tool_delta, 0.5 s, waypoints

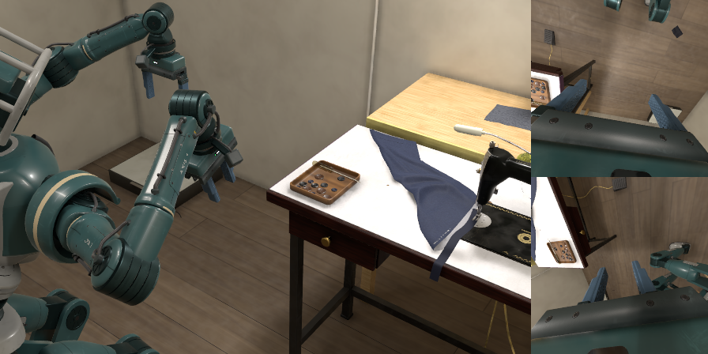R -95 688 1039, 19 95 26, -53 32 -78, 44. L -257 701 1455, 0 100 0, -79 0 61, 110. Camera 1045, -1 54 84, 100 1 0

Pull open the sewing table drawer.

R520471595517509418500 L500500500
